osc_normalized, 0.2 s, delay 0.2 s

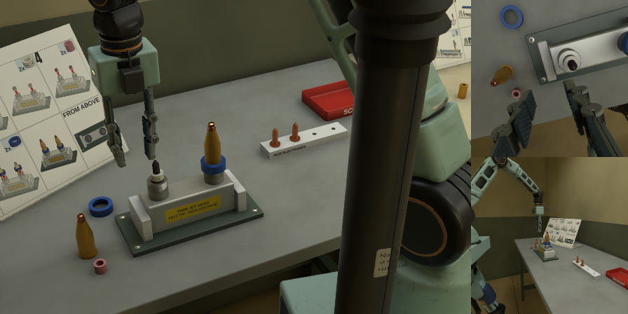R 438 322 197, -1 1 -100, 22 -97 -1, 40. Base. Camera -476 335 775, 82 -17 -55, -21 -98 -2

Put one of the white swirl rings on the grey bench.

[0.028, -0.039, -0.043, 0.000, 0.000, 0.000, 0.42, 0.000, 0.000, 0.000]
